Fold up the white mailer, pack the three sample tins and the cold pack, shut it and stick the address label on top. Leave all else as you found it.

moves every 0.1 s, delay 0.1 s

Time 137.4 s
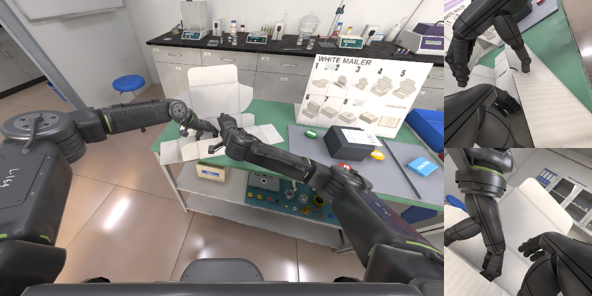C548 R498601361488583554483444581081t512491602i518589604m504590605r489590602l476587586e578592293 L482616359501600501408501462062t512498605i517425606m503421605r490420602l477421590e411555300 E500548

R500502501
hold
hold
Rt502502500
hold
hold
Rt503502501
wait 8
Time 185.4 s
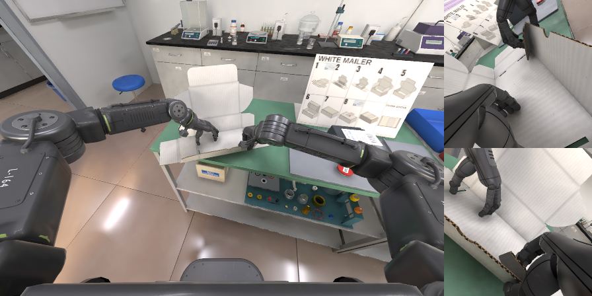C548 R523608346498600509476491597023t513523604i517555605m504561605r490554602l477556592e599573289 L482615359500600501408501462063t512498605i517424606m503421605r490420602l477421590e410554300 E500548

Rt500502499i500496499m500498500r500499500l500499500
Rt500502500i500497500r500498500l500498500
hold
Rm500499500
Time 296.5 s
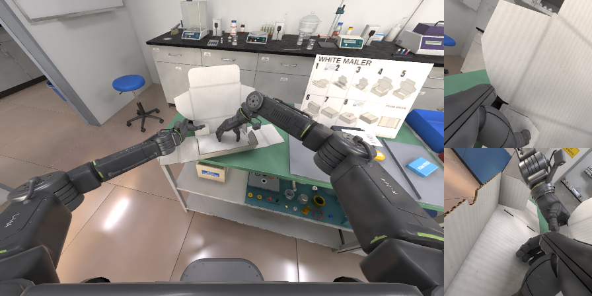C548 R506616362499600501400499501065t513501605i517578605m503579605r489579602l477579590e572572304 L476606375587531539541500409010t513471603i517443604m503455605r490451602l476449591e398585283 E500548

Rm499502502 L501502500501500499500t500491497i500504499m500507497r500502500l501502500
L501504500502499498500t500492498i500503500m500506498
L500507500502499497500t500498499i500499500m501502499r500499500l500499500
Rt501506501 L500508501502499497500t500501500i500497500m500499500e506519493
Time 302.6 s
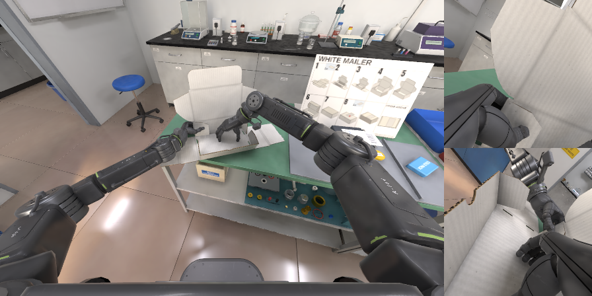C548 R506616361499600501400499501066t513501605i517578605m503579605r489579602l477579590e572572304 L476608372588526541541503409002t513467603i515451604m502454606r490455602l477455591e399593278 E500548

L501504500t503469482i501517493m502519488l501502499
Rt500506500
hold
hold
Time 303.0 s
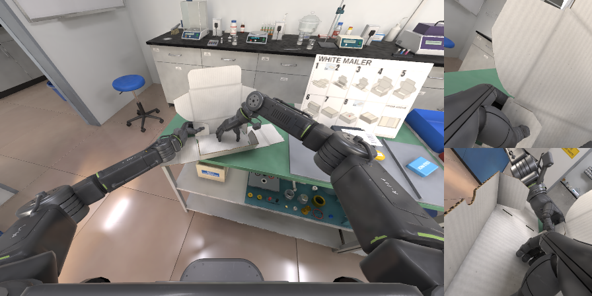C548 R506616362499600501400499501066t513501604i517578605m503579605r489579602l477579590e572572304 L476608373588526541541503409002t515467603i519451605m504454606r490456602l478456591e399593278 E500548

Li498516493
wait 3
Rm499500501 L501503500
Lt501469482i498516492m501520487
Rt500507501 L501504500
Rm500500501 L501505500
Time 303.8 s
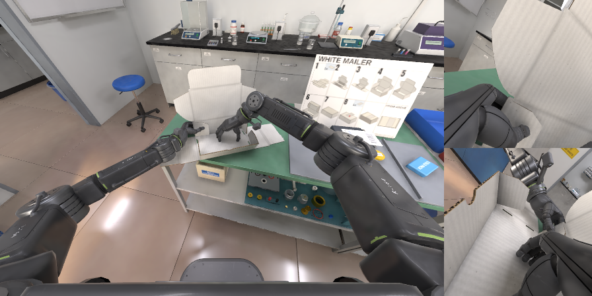C548 R506616362499600501400499501066t513501604i517578605m503579605r489579602l477579590e572572304 L476608373588525541541503409001t514467603i514452604m503454606r490456602l477456591e399593278 E500548

Li503518492
L501506500
hold
Lt500470483i500517492
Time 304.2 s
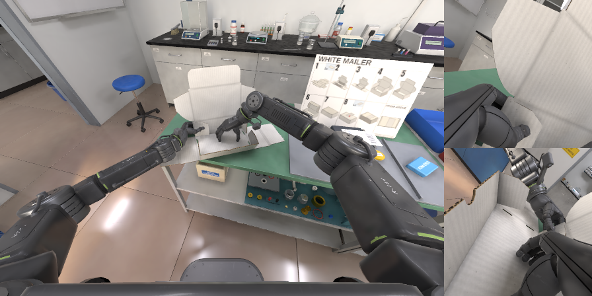C548 R506616362499600501400499502066t513501605i517578605m503579605r489579602l477579590e572572304 L476608373588525541541503409001t515467603i517451605m503455606r490457602l478456591e399593278 E500548

hold
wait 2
R501499500
R501495499m500499502
R501483499 Lt498470483m501520486l499500500
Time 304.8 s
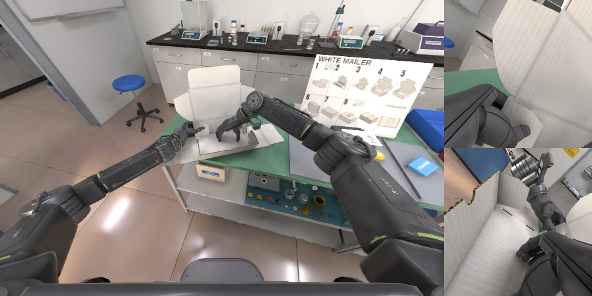C548 R506616362500600500400500502065t513501605i517578605m503579605r489579602l477579590e572572304 L476608373588525541541503409001t516467603i518451605m503455605r490457602l478456591e399593278 E500548

R500469499t500498500
R500459497500504500500t499494499m500500499 Lt496470483r500503498
R500459494500508499500
R501465491499514499500t500496499
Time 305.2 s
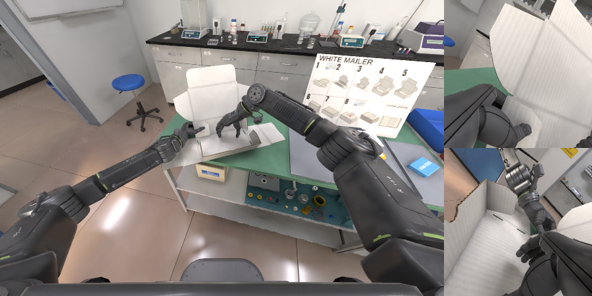C548 R506608361500600500400500502062t513504605i517578605m503578607r489579602l477579590e573568303 L476609372588525540541502409001t517467603i517450605m504457605r491461600l477457591e399593277 E500548

R503472488499518500500t500498500e521484495 Lt495470482i499518491r500501500
R504479486499521500500
R505484486500522500500
R504489486500522500500 Lt494468481i494513494m501517488
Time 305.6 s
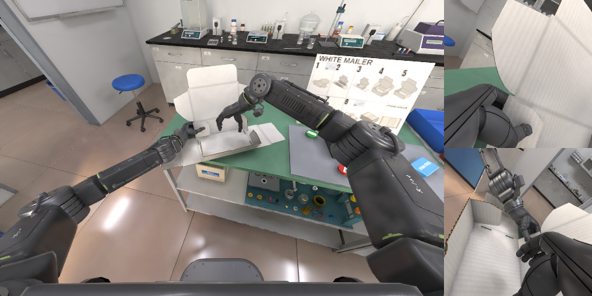C548 R507597357501600499403501524066t512500605i517578605m503579606r489579602l477579590e582562301 L477609372588526540541502409001t518469603i524452604m504457604r490460601l477456591e399593277 E500548

R503493486500522500500 Li493511495r500503499
R503496484500522500500 Lt494467480i495513494
R503498483500522500500 Lt494469482i498517492
R503499481500522500500 Li498520491r500499500
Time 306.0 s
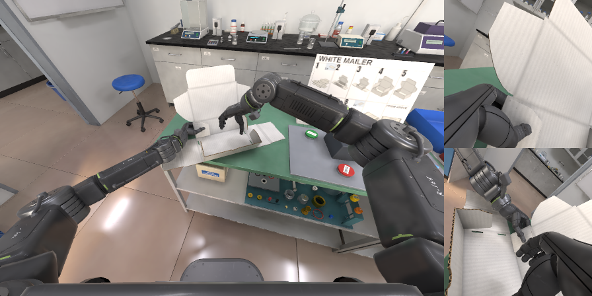C548 R508595352501600500412501548066t512500605i517578605m503579606r489579602l477579590e588560298 L477610372588526540541502409000t518467603i519450605m503457604r490462600l477457591e399593277 E500548

R503499481500523501500
R504499482500523501500e511494494 Lt493469481i496518492
R504500482500522500500 Li496517492r501502499
R504500483499522500500
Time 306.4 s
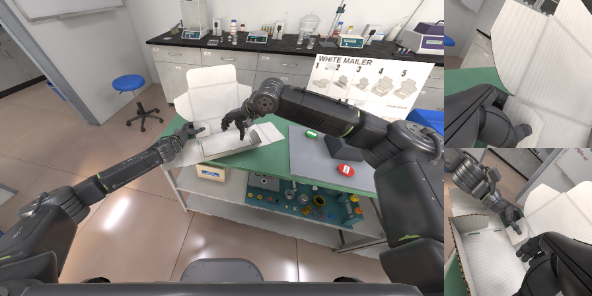C548 R509594347500600500428500569066t512500605i517578605m503579606r489579602l477579590e592558296 L477609372588526540541502409001t518468603i522451605m503457604r490460600l477456591e399593277 E500548

R504500484499522500500
R504500486500523500500 Lt494466480i493514494m501516489
R503501487500523500500e497492502
R501505489500522499500e495487504
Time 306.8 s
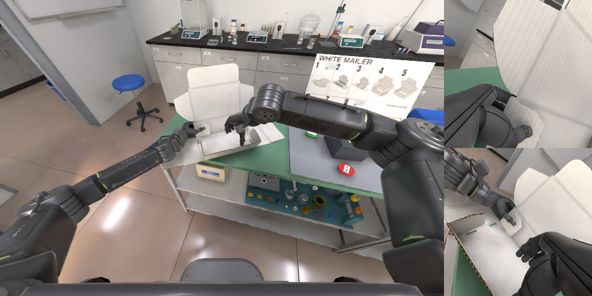C548 R510594342500600499448501586066t512500605i517578605m503579606r489579602l477579590e593556296 L476609372588526540541502409002t517469603i523452605m504457604r490460601l477457591e399593277 E500548

R500508491500521499500e493484505 Lt494468481i495517492
R499511493500518499500e490488506
R498512495500515500500
R498510497e493497504
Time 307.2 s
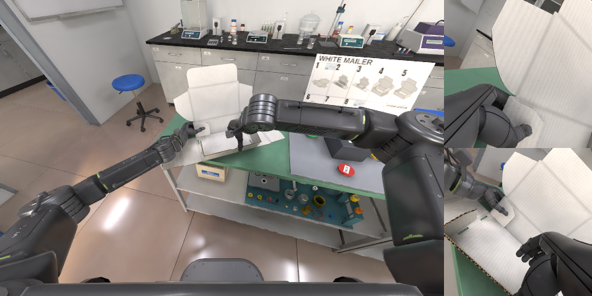C548 R510597339501600499470501595066t512500605i517578605m503579606r489579602l477579590e591552297 L477609372588526540541502409001t518468603i523451605m504457604r490460601l477457591e399593277 E500548

hold
hold
hold
Li494518491r501504498
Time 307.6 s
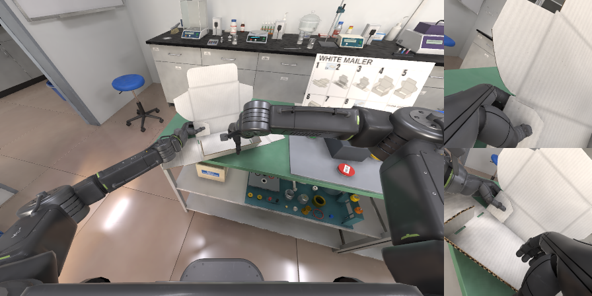C548 R510599338500600499475501597066t512500605i517578605m503579606r489579602l477579590e590552298 L477609372588526540541502409001t518468603i523451605m504457604r490460601l477457591e399593277 E500548

hold
hold
Lt493469481i500520490m501517488r500501499
R500500499
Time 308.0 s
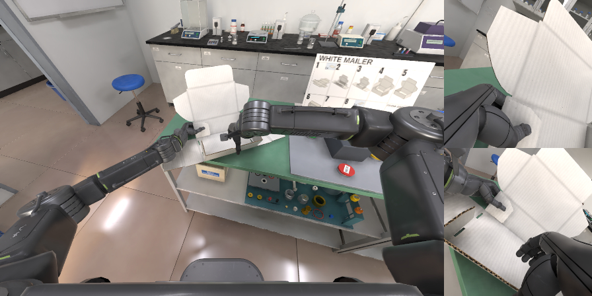C548 R510599338500600499475501597066t512500605i517578605m503579606r489579602l477579590e590552298 L476609372588526540541502409000t517467603i515450605m504457604r491462600l478457591e399593277 E500548

hold
R500501500
hold
hold
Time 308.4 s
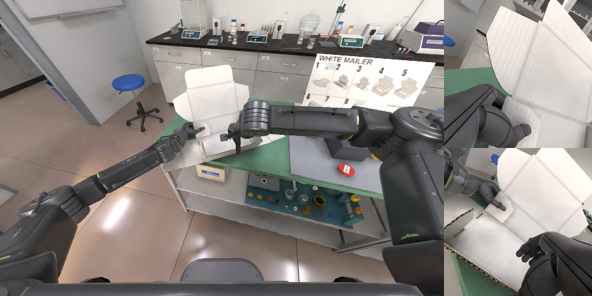C548 R510599339500600499475501597066t512500605i517578605m503579606r489579602l477579590e590552298 L476609372588526540541502409000t517467603i516450605m503458604r491462599l478456591e399593277 E500548

hold
Lt498476488i501516493m501513492
R500499499500501500500 Lt497491497i501506498m500505498l500500501
Lt500501500i499500500m500499500r500499500l500499500
Lt499501500i499499500r500498500l499498500
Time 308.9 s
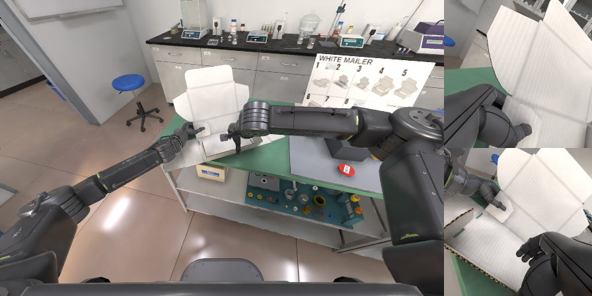C548 R510599339500600499475501597066t512500605i517578605m503579606r489579602l477579590e590552298 L476609372588526540541502409002t518468603i517450605m503457605r491462599l478456591e399593277 E500548

R501500499500500500500 Lt499501500i499498500m500498500r500497500l499498499
Lt499502500i500498500m500498500r500497500l500498500
Lt498506500i500494500m500492500r500492501l499495500
R500499499 Lt495514501i501489500m500486500r500484502l499485501
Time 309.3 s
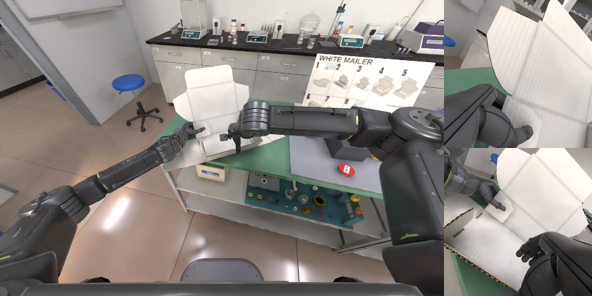C548 R510599339501600499476501597066t512500605i517578605m503579606r489579602l477579590e590552298 L476609372588526540541502409009t518471603i516446605m503453605r491457600l478453591e399593277 E500548

Lt494521500i501484500m500483500r499481502l499480501
Lt494526499i501482500m500482501r499480502l500479501
Lt495523498i501489500m500486500l500484500
Lt497516498i501496500m500491500r500489500l500492500
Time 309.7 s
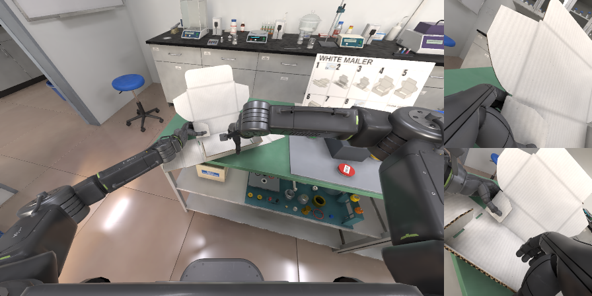C548 R510599338501600499476501597066t512500605i517578605m503579606r489579602l477579590e590552298 L476609372588526540541502409051t512494604i517428605m503434605r490436602l477431592e399593277 E500548

Lt500499501i501501500
Lt502492502r500496500
Lt502490502
Lt502493501
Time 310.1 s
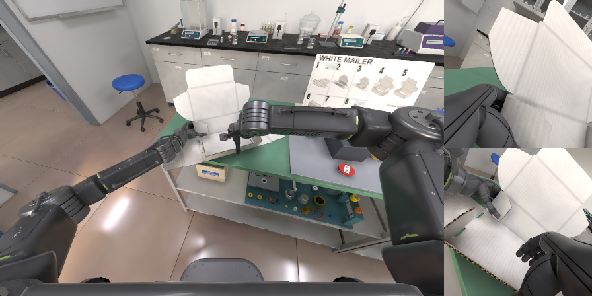C548 R510599338501600499476501597066t512500605i517578605m503579606r489579602l477579590e590552298 L476609372588526540541502409056t512497604i518427605m503428605r490428602l477426592e399593277 E500548

hold
Lt500498500
hold
Lt500497500i500503500m500501500
Lt500493500i500505500m500502500
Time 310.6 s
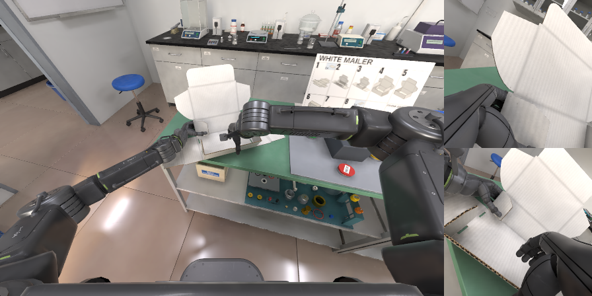C548 R510599338501600499476501597066t512500605i517578605m503579606r489579602l477579590e590552298 L476609372588526540541502409053t512493605i518428605m503428605r490428602l477426592e399593277 E500548

Lm500503500r500506500l500506500
Lt500493500i500504500m500504500r500508500l500508500
Lt500495499i500504500m500504500r500508500l500508499
Lt500497500r500506500
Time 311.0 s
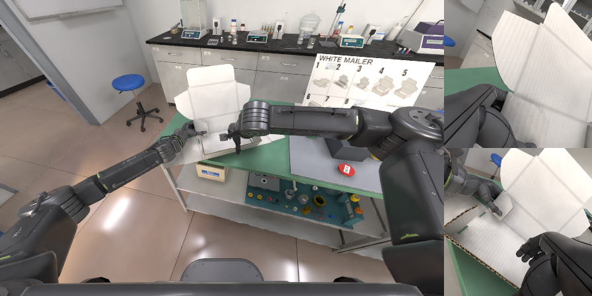C548 R510599338501600499476501597066t512500605i517578605m503579606r489579602l477579590e590552298 L476609372588526540541502409042t513487605i518433605m503432605r490434602l477433592e399593277 E500548

Li500503500m500503500r500505500l500504500
Lm500503500r500504500
L501498498i500502500r500503500l500503500
Li500502500m500502500r500502500l500503500
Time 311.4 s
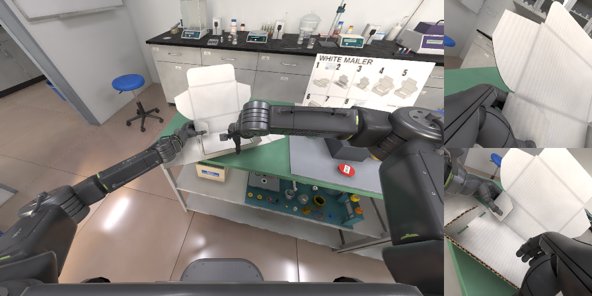C548 R510599338501600499476501597066t512500605i517578605m503579606r489579602l477579590e590552298 L476609372588526540541502409038t513486605i518435605m503435605r490440602l477438592e399593277 E500548

Lr500502500
L500499498i500502500m500502500r500502500l500502500
Lt500498499
hold
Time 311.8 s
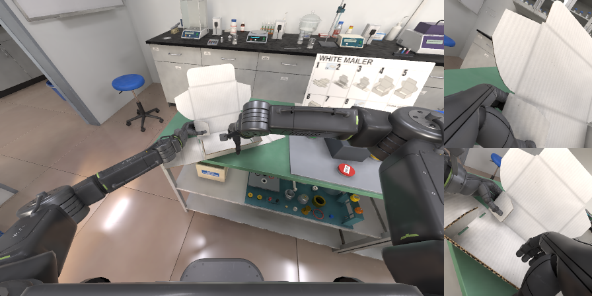C548 R510599338501600499476501597066t512500605i517578605m503579606r489579602l477579590e590552298 L477609372588526540541502409036t513486605i518437605m503438605r490442602l477441592e399593276 E500548

Lm500501500r500501500l500501500
L497498499t500501500i500499500m500499500r500499500l499499501
L492497497t500506501i500494501m500494501r499492501l500495501
L483496495t500504500i500495500m500494500r500490500l500490500
L474495492t500509500i500490500m500489500r500488500l500487500
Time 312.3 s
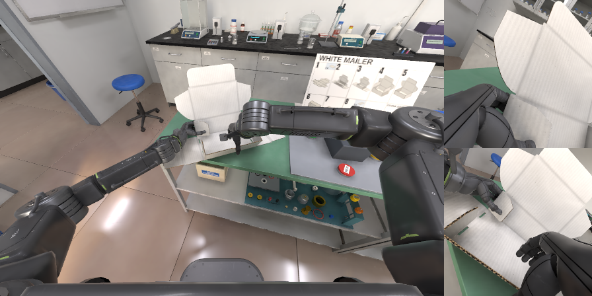C548 R510599338501600499476501597066t512500605i517578605m503579606r489579602l477579590e589552298 L475609371588526541541502409038t513487604i518436606m503437605r490441603l477439592e398593276 E500548

L467494491t500502500i500497500m500497500r500494499l500493499
L464493489t500506500i500494500m500494500r500492500l500493499
L463493488t500502500i500498500m500498500r500495500l500497499
L462493487t500508500i500492500m500492500r500491500l500493498
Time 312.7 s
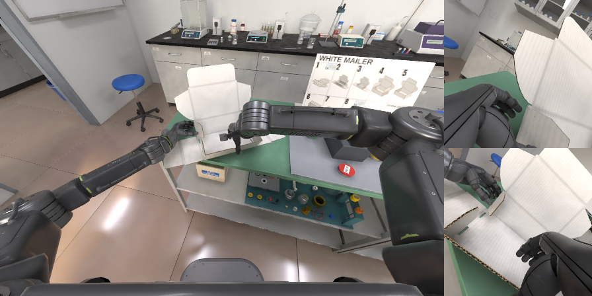C548 R510599338500600499476501597066t512500605i517578605m503579606r489579602l477579590e590552298 L464607368588526541542502409053t513494605i518428606m503428605r490428602l477427592e390589269 E500548

L465492483500500501500t500504500i500496500m500496500r500496500l500495498
L471491477499500503500t500509500i500492500m500492500r500492500l500493497
L482489474497500506500t500504500i500496500m500496500r500496500l499495498
L492489473494499511500t500508499i500492499m500492500r500492500l499494497
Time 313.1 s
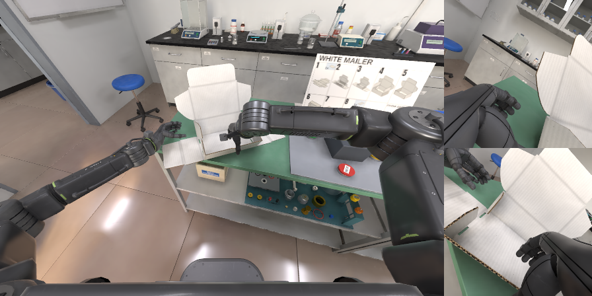C548 R510599338501600499476501597066t512500605i517578605m503579606r489579602l477579590e590552298 L454605364587527541542502409066t513500605i518421606m503422606r490421603l478422591e384585263 E500548

R501500499 L498489476491498516500t500504500i500496500m500495500r500496499l499495498
L500490479489498519500
L501492481489498520500t500499500i500502500m500501499r500501500l500498499
L502493482489499520500m500501500
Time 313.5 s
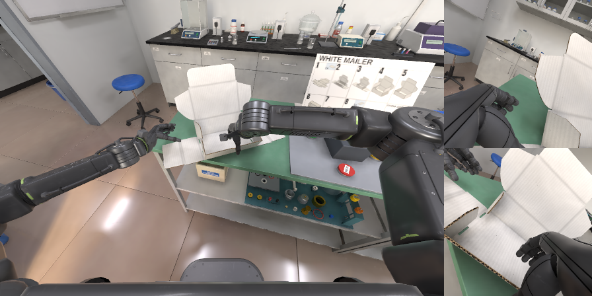C548 R510599339501600499476501597066t512500605i517578605m503579606r489579602l477579590e590552298 L452602355580546539544501410079t512507604i518415606m503415606r490415602l477416588e378570261 E500548

L503493484489499520500t500498500i500501499m500502500r500502500l500501500
L504493485489499520500t500491502i500499500m500502501
L505494487489500520500t500498500i500495499m500502500l499501500
L505494488490501520500i500497499m500502500r500502500
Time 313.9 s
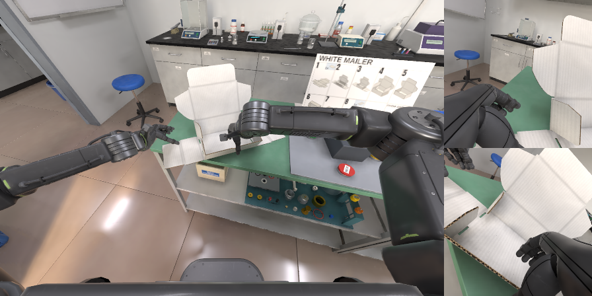C548 R510599339501600499476501597066t512500605i517578605m503579606r489579602l477579590e590552298 L452600351568565535545500411072t513503605i518420607m503417606r490417602l477419589e378565263 E500548

L505495491491504520500t500501499i500499499m500503500r500503500l499499500
L505496495493507520500i500500499
L505497498495511518500t500498500i500498499m500503500r500503500l500499500
L505498500497514516500e507490513
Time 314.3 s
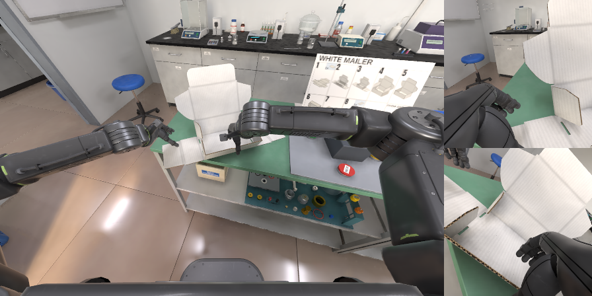C548 R510599339501600499476501597066t512500605i517578605m503579606r489579602l477579590e590552298 L452600347550583524541501409069t513501605i517421607m503420606r490420602l477419590e380561269 E500548

L505499500499517514500t500496501i500495499m500500499l500501500
L504498500500518513500t501482500i500502500m500504499r500501500l500501501
L504499500501519511500t500498500i500497499m500502500r500502500l500501501
L504499500501519510500i500504498
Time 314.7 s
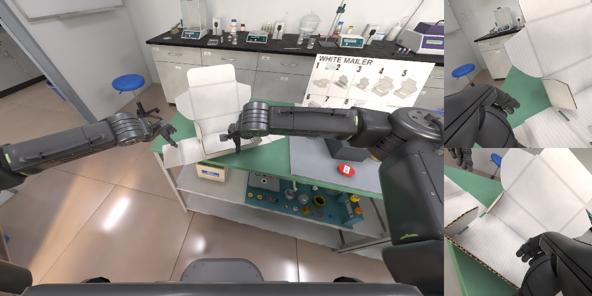C548 R510600338501600499476501597066t512500605i517578605m503579606r489579602l477579590e590552298 L454600347539591514523505403057t513491605i517421607m503423605r490421602l477421590e381559272 E500548

L503499500502520509500t500501499i500498499m500502500r500502500l500502501
L503500500502520509500t500488499i500503501m500505500
L503500499502520508500t500501500i500501500m500501500r500501500
L503500499502520508500i500502499
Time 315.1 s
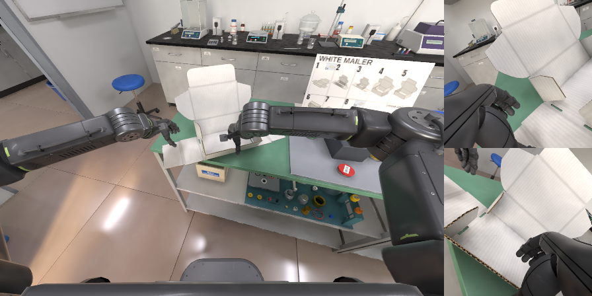C548 R510600338501600499476501597066t512500605i517578605m503579606r489579602l477579590e590552298 L454600347531595507499508400052t513488605i517421607m503426605r490424602l477423591e382558272 E500548

L504500499502521508500i500503499m500499500r500501500l500501500
L504500499502521507500
L504501499502521507500t500500499i500502500m500501500r500502500
L503501500502521507500t500497500e503495505
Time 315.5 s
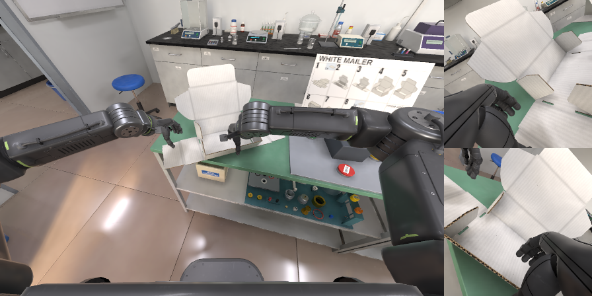C548 R510600338501600499476501597066t512500605i517578605m503579606r489579602l477579590e590552298 L455601347524597502474509404058t513496605i517425606m503425605r490424602l477424591e382557273 E500548

L503501499502521507500t501485499i500507500m500505500l500501501
L504500500502521506500t500498500i500501500m500501500r500501500
L504501499502521506500t500493500i500504500m500503500r500501500l500502501
L504502499502521506500t499507500i500499500m500499500r500501500
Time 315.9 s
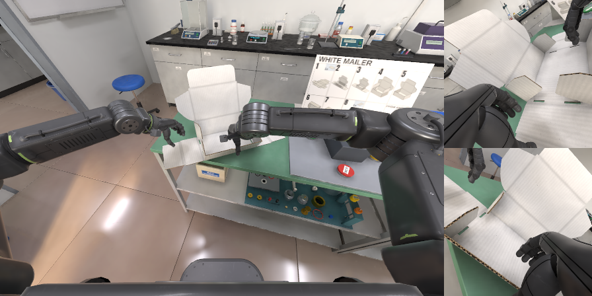C548 R510600338501600499476501597066t512500605i517578605m503579606r489579602l477579590e590552298 L456602347517599499451508413047t513488605i517428606m503428605r490426602l477424591e384556275 E500548

L504502499502521506500t500504500m501500500r500502500l500502500
L504502499502521506500t500505500i500499500l500501500
L504502499502521506500t500501500i500501500m500501500r500502500l499499499
L505503499502521506500l500501500
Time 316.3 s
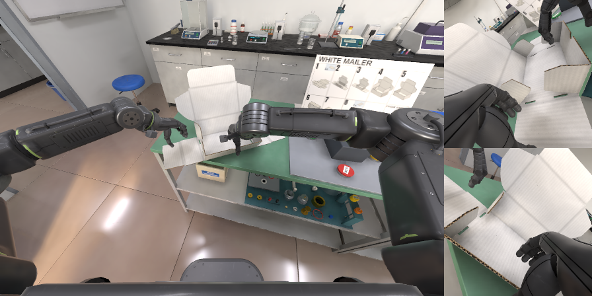C548 R510600338501600499476501597066t512500605i517578605m503579606r489579602l477579590e590552298 L457603347510599498434506426051t513492605i517428606m504428605r490428602l477427592e385556277 E500548

L506504498502522505500i500499500m499500500r500502500l500503500
L506505498502522505500t500489499i500504500m500503500r500502500
L507510499502519504500t500498500i500501500m500502500r500502500l500502500e510502512
L509519500502514504500t500494500i500503500m500503500r500502500l500501500
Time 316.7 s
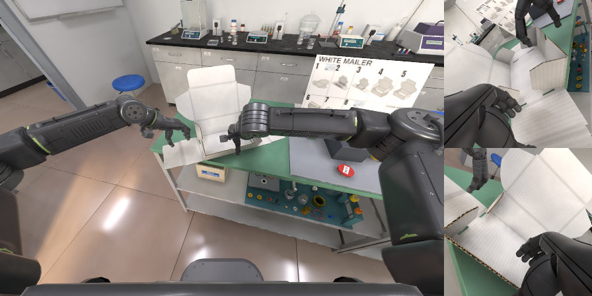C548 R510600338501600499476501597066t512500605i517578605m503579606r489579602l477579590e590552298 L458605347503600499415502447045t513487604i517430606m503430605r490430602l477429592e388558281 E500548

L509525501501509503500t500503500
L507524502t500502500
L505519501
hold
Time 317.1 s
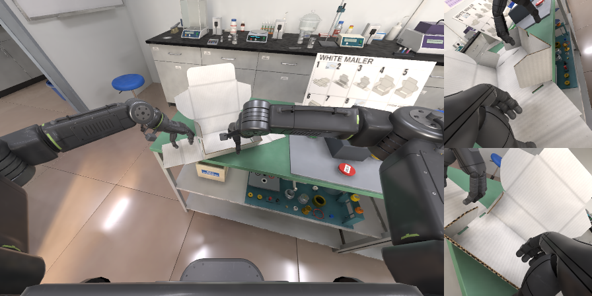C548 R510599338501600499476501597066t512500605i517578605m503579606r489579602l477579590e590551298 L460611347500600500410500456044t513488604i517432606m503432605r490431602l477430592e391559284 E500548

hold
hold
hold
L500500499
L500502499
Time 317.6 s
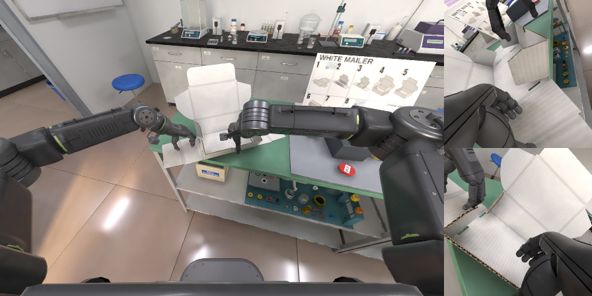C548 R510599338501600499476501597066t512500605i517578605m503579606r489579602l477579590e590551298 L461613348500600500410500456045t512489605i517432606m503432605r490432602l477430592e391559284 E500548

L500505499
L500507499
L501508499
L501508499
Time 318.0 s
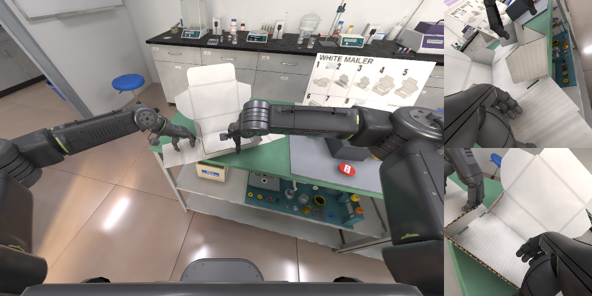C548 R510599338501600499476501597066t512500605i517578605m503579606r489579602l477579590e590552298 L461615348500600500410500456044t512489605i517432606m503432605r490432602l477430592e391560284 E500548

L500509499
L500510499
Li501500500
L500509499
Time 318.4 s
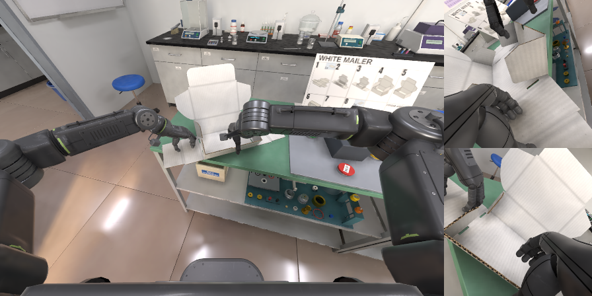C548 R510599339500600499476501597066t512500605i517578605m503579606r489579602l477579590e589552299 L461615349500600501410501456044t512490604i517433605m503433605r490432602l477430592e391561285 E500548

Lt500499500
hold
Li500499500
Lt500498500
Lm500498501
hold
Lt500497501i501498501
R501501501500499500500
R503503502500498500500e504495498
R507506504499496500500t500502500i500498500r500499500l500501500 Lm500498501
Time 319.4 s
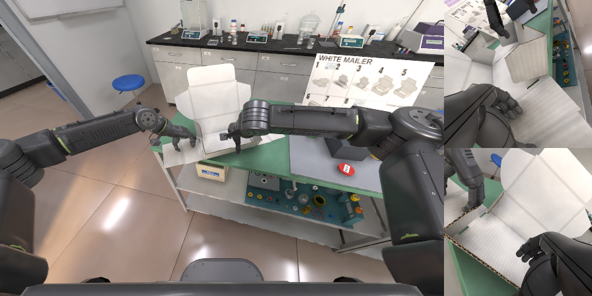C548 R510599339500600499475501597066t512500605i517578605m503579606r489579602l477579590e589552299 L461615349500600501410500456044t513490605i518433605m503433605r490432602l477430592e391561285 E500548

R509508506499494500500t500508501i500495501m500498500 Li500498500
R511512507498493500500t500501500i500498500m500500499r500498500l500499500
R510514508498493500500t500507500i500496500m500498499
R508515507499494500500t500498499i500501500m500498500r500498500l501500500 Lt500497500
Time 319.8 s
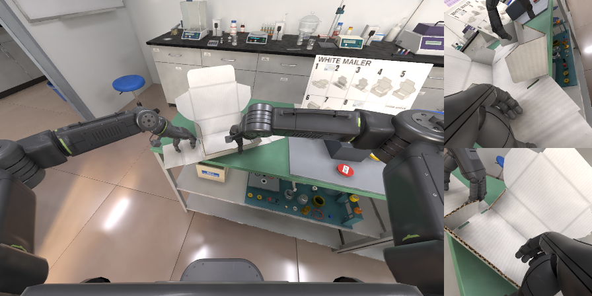C548 R513603341501600497469503595060t513504605i517575605m503578605r489578602l477578590e593553297 L461616349500600500410500456044t513489605i518433605m503433605r490432602l477430592e392561285 E500548

R505516507499495499500t500503500i500498500l500499501
R503518506499496499500t500498499i501500500m500498500r500498500l500498501 L500508498
R502518506499497499500t500499500 Lt500497499m500497501
R501518507499497500500t500501500i500499500r500497500l500497501
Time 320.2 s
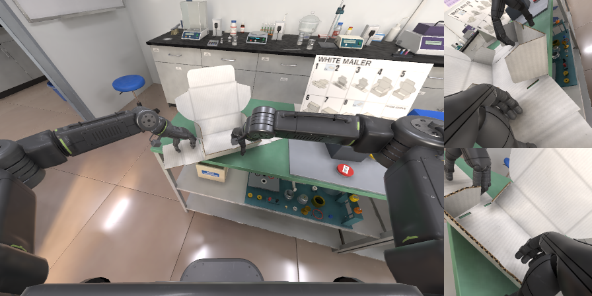C548 R515609343502600496463504593057t513505604i518574605m503575605r489576602l477577591e593556296 L461616349500600501410500456044t513489605i518433605m503433605r490432602l477430592e392561285 E500548

R500517508499498500500t500501500m500498500r500498500
R498513511
R496508514
R495504515e490500506 L500508499
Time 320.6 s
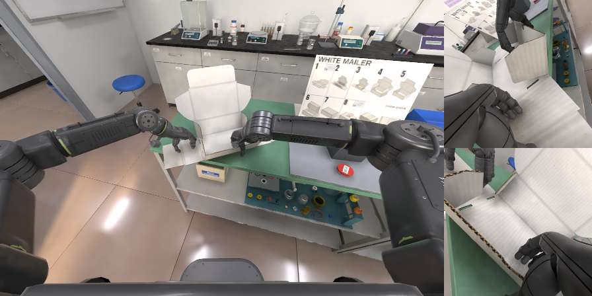C548 R515614345502600495461505592055t513506604i518573605m503574605r489574602l477575592e592558297 L461616348500600501410501456044t513489604i518432605m503432605r490432602l477430592e391561285 E500548

R496502514
R497501511 Li500498501
hold
hold
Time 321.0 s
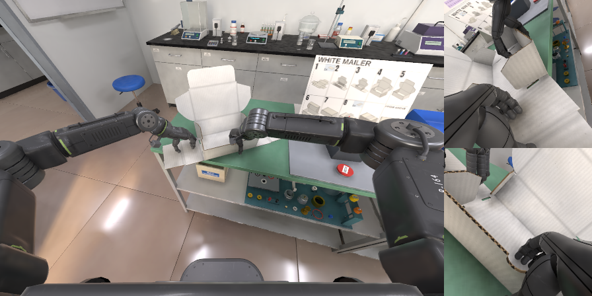C548 R513614351502600495461505592055t513505604i517573605m503573605r489574602l477575592e589558299 L461616349501600501410501456044t513489604i518432605m503432605r490432602l477430592e391562285 E500548

L501509499
R500502500 Lt500497501
hold
Rt500501500
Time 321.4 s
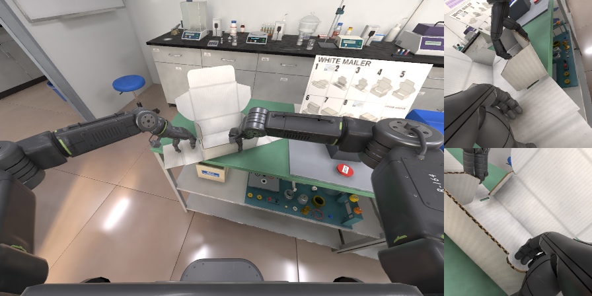C548 R513614351502600495461505592055t513505604i517573605m503573605r489574602l477575592e589558299 L461616349501600501410501456044t513489605i517433606m503432605r490432602l477430592e392562285 E500548

hold
Li501498500
Rt500502501 Lt500498500
L500509499
hold
